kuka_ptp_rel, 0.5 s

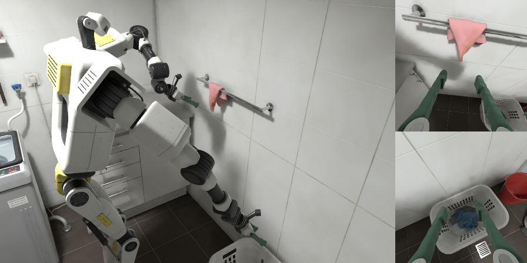R joints 60 31 -122 38 7 -17 -50, 589 -527 644, 62 -18 -77, -29 -96 0, 74. L joints 116 15 -117 116 -74 -55 12, 613 128 1118, 82 -1 -57, -2 -100 -2, 74. Torso joints 554. Camera -217 -1198 1776, 48 73 -48, 84 -54 1

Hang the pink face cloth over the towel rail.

R: PTP_REL {A1 -0.43, A2 -0.35, A3 0.04, A4 -0.82, A5 0.02, A6 0.41, A7 0.15}
L: PTP_REL {A1 0.04, A2 -0.43, A3 -0.54, A4 0.19, A5 -0.12, A6 0.02, A7 0.86}
SET_torso({t1 1.0})
